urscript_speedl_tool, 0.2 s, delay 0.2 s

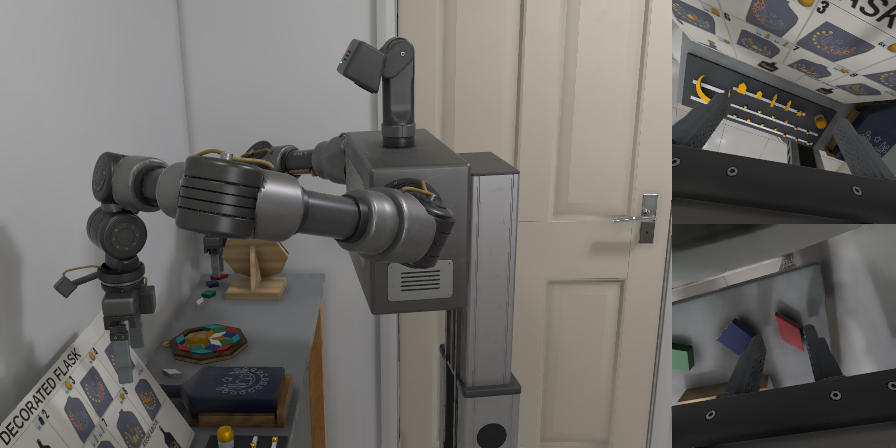R -371 785 2121, 0 100 0, 9 0 100, 41. L -337 544 1087, 0 100 0, -10 0 99, 110. Base. Camera 814, -1 29 96, 100 3 0

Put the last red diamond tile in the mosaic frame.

speedl(in_tool([0.003, 0.000, 0.012, 0.00, 0.00, 0.00]), a=5) # right
rq_move(161) # right
speedl(in_tool([0.000, 0.000, 0.000, 0.00, 0.00, 0.00]), a=5) # left
rq_move(0) # left
set_base([0.000, 0.000, 0.00])
